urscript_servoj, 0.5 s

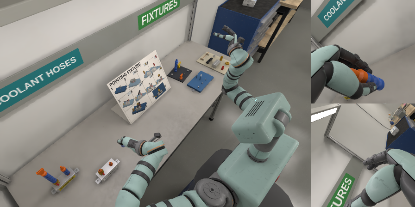R joints 73 37 6 127 114 136 -118, 502 -330 516, 98 8 17, 10 -99 -8, 81, tips 13 -10 103, 18 89 104, 3 90 105. L joints 92 94 -79 143 68 -105 146, 481 303 199, 46 6 -88, -75 -50 -43, 14, tips 13 -25 104, 20 -51 105, 5 -53 105. Torso joints 220. Base. Camera 101 462 982, 46 -42 -78, -67 -74 0
servoj([1.2683, 0.6478, 0.1118, 2.2161, 1.9916, 2.3806, -2.0584]) # right
rq_move(0) # right
set_thumb([0.013, -0.010, 0.103]) # right
set_index([0.018, 0.089, 0.104]) # right
set_middle([0.003, 0.090, 0.105]) # right
servoj([1.6051, 1.6359, -1.3760, 2.4983, 1.1950, -1.8286, 2.5546]) # left
rq_move(211) # left
set_thumb([0.013, -0.025, 0.104]) # left
set_index([0.020, -0.051, 0.105]) # left
set_middle([0.005, -0.053, 0.105]) # left
set_torso([0.220])
set_base([0.000, 0.000, 0.0000])

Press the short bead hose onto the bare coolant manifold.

servoj([1.5534, 1.6544, -1.3931, 2.2540, 1.3381, -1.6071, 2.2545]) # left
rq_move(254) # left
set_thumb([0.015, -0.042, 0.098]) # left
set_index([0.018, -0.042, 0.102]) # left
set_middle([0.005, -0.045, 0.102]) # left
set_base([0.000, 0.000, 0.0001])
